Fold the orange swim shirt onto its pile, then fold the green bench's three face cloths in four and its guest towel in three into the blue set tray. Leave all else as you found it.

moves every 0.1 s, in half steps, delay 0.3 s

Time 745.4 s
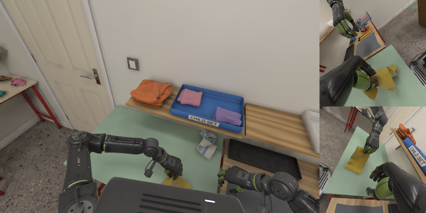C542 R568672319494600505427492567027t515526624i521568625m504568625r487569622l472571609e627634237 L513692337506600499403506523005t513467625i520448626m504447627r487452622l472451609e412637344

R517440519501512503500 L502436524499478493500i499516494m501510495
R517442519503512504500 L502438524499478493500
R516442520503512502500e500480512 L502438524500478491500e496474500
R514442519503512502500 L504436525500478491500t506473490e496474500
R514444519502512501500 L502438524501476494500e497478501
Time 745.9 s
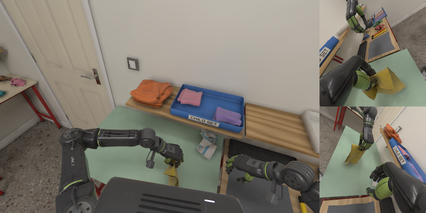C542 R574655325492599509436488576027t515526624i521568625m504568625r487569622l472571609e627630240 L515674345513599500401513500005t511467625i517448626m504447627r487452622l472451609e409631344

R514450519502510501500 L502444524501472494500e503478502
R511456522502508501500 L502448526503470495500
R511460522502508501500 L502450526503470495500
R511458522503508499500 L502450526503470495500
R511458522503508499500 L502452526503468495500r501502499
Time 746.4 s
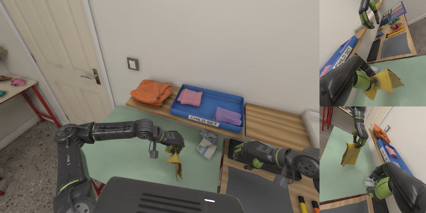C542 R578642331492599512444486582027t515526624i521568625m504568625r487569622l472571609e627626244 L516658353519598505405519477004t510467625i517449626m504447627r487451623l472451609e408625344

R508460523502508501500 L502450526503468495500
R508460523502508501500 L502452524503468495500
R509460521500508500500 L502450526505468496500
R511460522500510500500 L502450526505470496500
R511460522503508499500 L502452526503470495500
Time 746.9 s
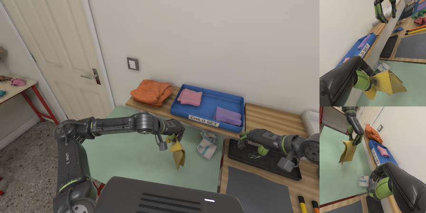C542 R581632337492599513450484585027t515526624i521568625m504568625r487569622l472571609e626622251 L517647360520597512415524453004t509467625i517449625m504447627r487451623l472451609e411620345

R509460521503508499500 L502452524503468495500
R509458521502508501500 L502450524505468496500e529468509
R508460523502508501500 L503452527505468496500e530464508
R508464527502508501500 L505460532504468497500e534472510
R506466535501508498500 L506468538504470497500
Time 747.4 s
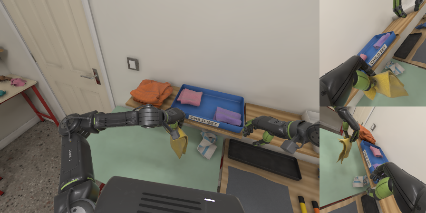C542 R584620344493599515458483589027t515526624i521568625m504568625r487569622l472571609e624618258 L518633368520596521435529430004t508467625i517450625m504447627r487450623l472451609e418613348

R505468540501510498500 L510476544504470497500
R504470541500510500500 L511482550504470497500
R502476538500508500500 L515490552504476497500
R500482532501506498500 L517500551503484499500
R502486524503506499500 L517508551r501506497
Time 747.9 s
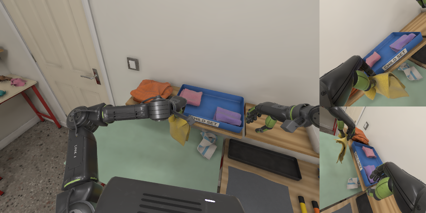C542 R586613353494599516465483592027t515526624i521568625m504568625r487569622l472571609e619612267 L520626379515595528456532416004t507467624i517450625m504447627r487450623l472451609e428607350

R501490519 L516508545503498499500
R499494513500504500500e492490510 L512508536
R498496508 L508506523
R501496503 L503502511
hold
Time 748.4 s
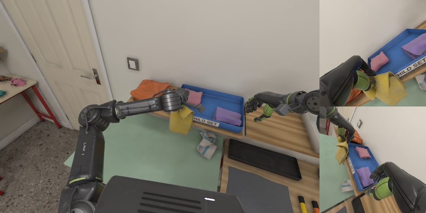C542 R587609361494598516469483593027t515526624i521568625m504568625r487569622l472571609e616609272 L525627393513594531464534413003t507467624i517451625m504447627r487451623l472451609e435609352

hold
R497498498
hold
hold
R497496498
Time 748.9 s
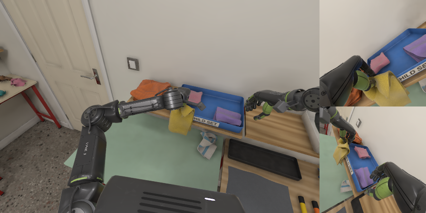C542 R588609362495599516470483594027t515526624i521568625m504568625r487569622l472571609e616608273 L526627395513594532464534413003t507467624i517451625m504447627r487451623l472451609e436609352

R495496497 L497496498
hold
hold
hold
L498498499
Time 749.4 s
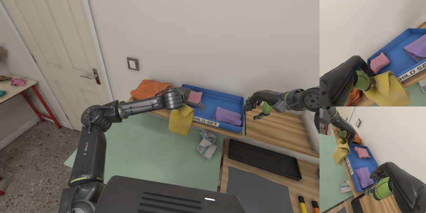C542 R587609362495599516470483594027t515526624i521568625m504568625r487569622l472571609e616608273 L526627395513594532464534413003t507467624i517451625m504447627r487451623l472451609e436609352

hold
hold
hold
hold
hold
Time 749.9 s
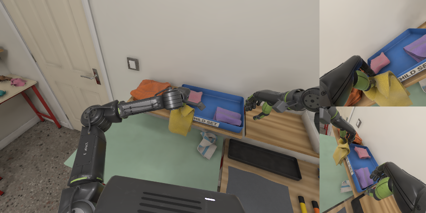C542 R587609362495599516470483594027t515526624i521568625m504568625r487569622l472571609e616608273 L526627395513594532464534413003t507467624i517451625m504447627r487451623l472451609e436609352

L502500505
L505502512
L509506521
L511508529e517502503
L513508535e521502503
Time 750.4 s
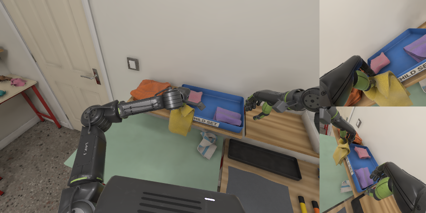C542 R587609362495599516470483594027t515526624i521568625m504568625r487569622l472571609e616608273 L526628396513594532464534413003t507467624i517451625m504447627r487451623l472451609e436610352

L515506536e526500503
L515510538
L515510538
L514510537
L515504538
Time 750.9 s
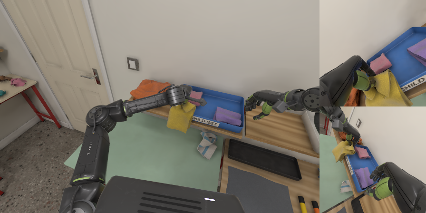C542 R587609362495599516470483594027t515526624i521568625m504568625r487569622l472571609e616608273 L531630406513594531464534413003t507467624i517451625m504447627r487451622l472451609e442610353

L514500540503500499500
L514500540505500498500
L514498540
L513498539505500498500
L514496537506500497500
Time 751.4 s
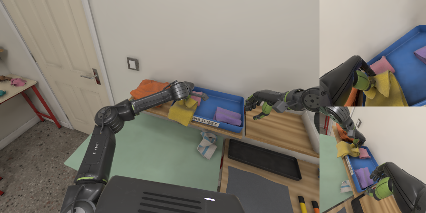C542 R587609362495599516470483594027t515526624i521568625m504568625r487569622l472571609e616608273 L536632418513594532464535414003t507467624i517451625m504447627r487451622l472451609e449612353

L514496537509498496500
L512494536509498496500
L510496531506500497500
L508496523506500497500
L505496516
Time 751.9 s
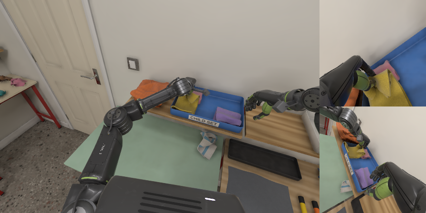C542 R587609362495599516470483594027t515526624i521568625m504568625r487569622l472571609e616608273 L540632429515591538465540415003t507467624i517451625m504447627r487451622l472451609e458613353

L502496508m500511495
L497498501503500499500
hold
hold
hold
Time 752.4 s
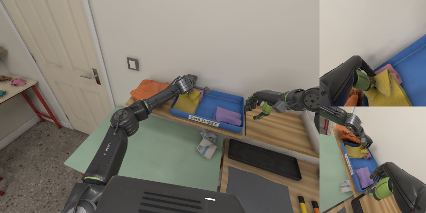C542 R587609362495599516470483594027t515526624i521568625m504568625r487569622l472571609e616608273 L542631433516590540466543417003t507467624i517450625m503447627r487451622l472451609e461614352

L496490491497500501500
L492482482493500501500e498482499
L488474473489498503500
L483474465486498504500
L482480458485500506500
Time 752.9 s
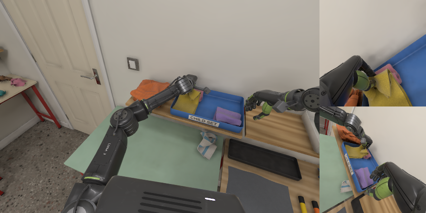C542 R587609362495599516470483594027t515526624i521568625m504568625r487569622l472571609e616608273 L542631432516591539465542416003t507467624i517450625m503447627r487451622l472451609e461612352

L480486457485500506500
L480492457483500506500t510472491
L480498457483500506500
L481502455484500505500
L482508458485500506500
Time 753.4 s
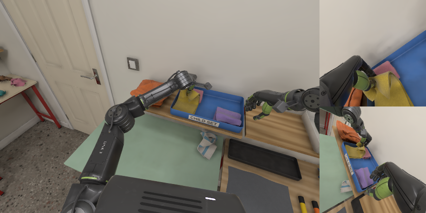C542 R587609362495599516470483594027t515526624i521568625m504568625r487569622l472571609e616608273 L538626422511595528464530412003t507467625i517451625m503448627r487452622l472451609e456608352

L485508466487500507500
L490506474489500503500
L493502484495500502500i502513495
hold
Lt510471490
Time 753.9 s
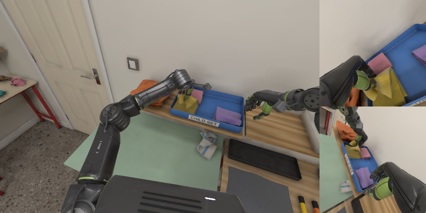C542 R587609362495599516470483594027t515526624i521568625m504568625r487569622l472571609e616608273 L533628412506599515463516409004t507468625i517451625m503448627r487453622l472451609e453607352

hold
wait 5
L498502499
L499508502
L499514502e504500500
L500518504499500502500
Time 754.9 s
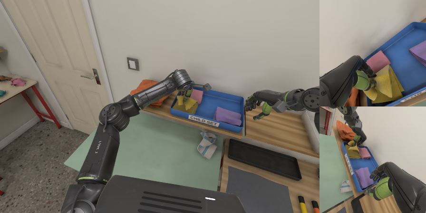C542 R587609362495599516470483594027t515526624i521568625m504568625r487569622l472571609e616608273 L533629411506599513463514408003t507468625i517452625m503448627r487453622l472451609e453608352

L500518504
L500518504
L499518506
L501518507
L500516504
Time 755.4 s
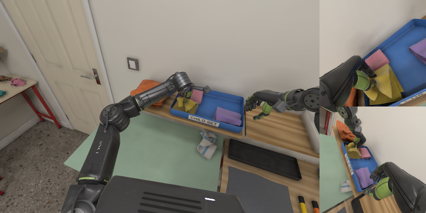C542 R587609362495599516470483594027t515526624i521568625m504568625r487569622l472571609e616608273 L534634412505599513462514408003t507468625i517452625m503448627r487453622l472451609e453609353

L499510502
L498504499
hold
hold
hold
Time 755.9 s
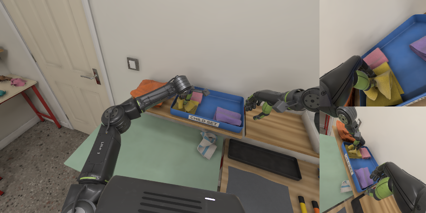C542 R587609362495599516470483594027t515526624i521568625m504568625r487569622l472571609e616608273 L534638414505599513462514408003t507468625i517452625m503448627r487453622l472451609e454611353

L500502500498500499500
L503506504496500500500
L503508506495500502500
L503508506
L501506503
hold
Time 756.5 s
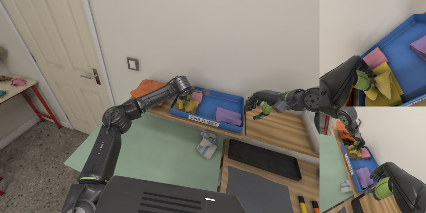C542 R587609362495599516470483594027t515526624i521568625m504568625r487569622l472571609e616608273 L535639414505599511462512408003t507468625i517452625m503448627r487453622l472451609e456611353

hold
L497502498497500501500t510475492i502510496m501507496r500499500l499497500
L497504498t509491497i503496501m501493499r499487501l498488502
L497504496497500501500t508509499i503477501m501481499r499476501l499476501
L496504495495500502500t507515499i502472501m501478500r499475501l501476500
